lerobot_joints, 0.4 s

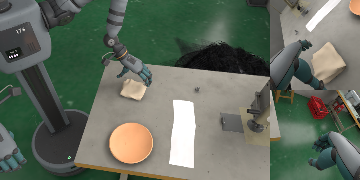R joints 76 61 -76 134 -129 84 -108, 410 -161 143, 0 0 -100, 100 0 0, 28, tips 15 25 124, 21 68 125, 4 68 125, -12 68 122, -28 71 109. L joints -30 128 -29 140 7 -49 147, 298 359 41, -1 -1 -100, -83 -56 1, 96, tips 15 27 114, 21 -120 115, 4 -121 116, -12 -121 113, -28 -117 93. Torso joints 665. Camera 828 -33 782, -51 38 -77, 60 80 1
{"right_j1.pos": 75.8, "right_j2.pos": 60.9, "right_j3.pos": -75.8, "right_j4.pos": 133.9, "right_j5.pos": -129.0, "right_j6.pos": 84.1, "right_j7.pos": -108.1, "right_grip.pos": 29, "right_thumb_x.pos": 14.8, "right_thumb_y.pos": 25.4, "right_thumb_z.pos": 124.4, "right_index_x.pos": 20.9, "right_index_y.pos": 68.4, "right_index_z.pos": 125.0, "right_middle_x.pos": 3.8, "right_middle_y.pos": 68.4, "right_middle_z.pos": 125.2, "right_ring_x.pos": -12.2, "right_ring_y.pos": 68.2, "right_ring_z.pos": 121.8, "right_little_x.pos": -27.8, "right_little_y.pos": 70.8, "right_little_z.pos": 109.4, "left_j1.pos": -30.0, "left_j2.pos": 127.6, "left_j3.pos": -28.7, "left_j4.pos": 139.6, "left_j5.pos": 6.7, "left_j6.pos": -49.2, "left_j7.pos": 146.6, "left_grip.pos": 100, "left_thumb_x.pos": 15.0, "left_thumb_y.pos": 26.9, "left_thumb_z.pos": 114.5, "left_index_x.pos": 20.7, "left_index_y.pos": -119.7, "left_index_z.pos": 115.4, "left_middle_x.pos": 3.9, "left_middle_y.pos": -120.7, "left_middle_z.pos": 116.5, "left_ring_x.pos": -12.4, "left_ring_y.pos": -120.5, "left_ring_z.pos": 113.3, "left_little_x.pos": -28.4, "left_little_y.pos": -116.8, "left_little_z.pos": 92.5, "t1.pos": 664.7}

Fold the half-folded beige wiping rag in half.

{"right_j1.pos": 75.8, "right_j2.pos": 60.9, "right_j3.pos": -75.8, "right_j4.pos": 133.9, "right_j5.pos": -129.0, "right_j6.pos": 84.1, "right_j7.pos": -108.1, "right_grip.pos": 29, "right_thumb_x.pos": 14.8, "right_thumb_y.pos": 25.5, "right_thumb_z.pos": 124.4, "right_index_x.pos": 21.4, "right_index_y.pos": 68.7, "right_index_z.pos": 125.4, "right_middle_x.pos": 4.5, "right_middle_y.pos": 68.7, "right_middle_z.pos": 125.0, "right_ring_x.pos": -12.2, "right_ring_y.pos": 68.2, "right_ring_z.pos": 121.7, "right_little_x.pos": -27.7, "right_little_y.pos": 71.0, "right_little_z.pos": 109.4, "left_j1.pos": -32.8, "left_j2.pos": 125.0, "left_j3.pos": -26.8, "left_j4.pos": 138.4, "left_j5.pos": 6.0, "left_j6.pos": -50.7, "left_j7.pos": 145.5, "left_grip.pos": 100, "left_thumb_x.pos": 15.2, "left_thumb_y.pos": 26.2, "left_thumb_z.pos": 115.2, "left_index_x.pos": 20.7, "left_index_y.pos": -116.7, "left_index_z.pos": 117.4, "left_middle_x.pos": 3.9, "left_middle_y.pos": -117.7, "left_middle_z.pos": 118.5, "left_ring_x.pos": -12.4, "left_ring_y.pos": -117.5, "left_ring_z.pos": 115.3, "left_little_x.pos": -28.4, "left_little_y.pos": -113.8, "left_little_z.pos": 94.5, "t1.pos": 664.7}
